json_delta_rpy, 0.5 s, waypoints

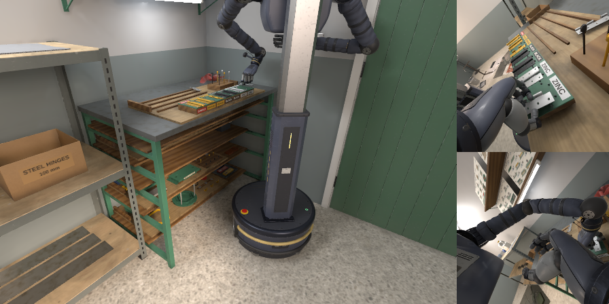R 235 -8 1221, -75 66 9, 66 75 -1, 45, tips 15 17 124, 21 77 125, 4 77 125, -12 78 122, -27 80 109. L 391 154 922, 5 6 -100, 77 -64 0, 11, tips 17 -28 107, 18 -63 109, 6 -45 63, -10 -43 56, -22 -42 51. Base. Camera -1298 386 1314, 88 -6 -46, -7 -100 1

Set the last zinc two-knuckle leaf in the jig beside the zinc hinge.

{"right": {"position": {"x": -0.3, "y": 1.2, "z": 0.1}, "thumb": {"thumb_x": 0.0, "thumb_y": -0.9, "thumb_z": 0.1}, "index": {"index_x": 0.0, "index_y": 0.8, "index_z": 0.1}, "middle": {"middle_x": 0.0, "middle_y": -0.3, "middle_z": 0.0}, "ring": {"ring_x": 0.0, "ring_y": -0.2, "ring_z": 0.0}, "little": {"little_x": 0.1, "little_y": -0.1, "little_z": 0.0}}, "left": {"position": {"x": -0.3, "y": 0.8, "z": -4.0}, "rotation": {"roll": 0.5, "pitch": 0.0, "yaw": -0.5}, "grip": 0.00, "thumb": {"thumb_x": 0.7, "thumb_y": -8.0, "thumb_z": -4.3}, "index": {"index_x": 1.7, "index_y": 9.8, "index_z": -5.0}, "middle": {"middle_x": 0.0, "middle_y": 0.0, "middle_z": 0.7}, "ring": {"ring_x": -0.3, "ring_y": 0.5, "ring_z": 0.1}, "little": {"little_x": 0.7, "little_y": 0.8, "little_z": 0.9}}, "base": {"forward": 0.0, "left": 0.1, "turn_left": 0.0}}
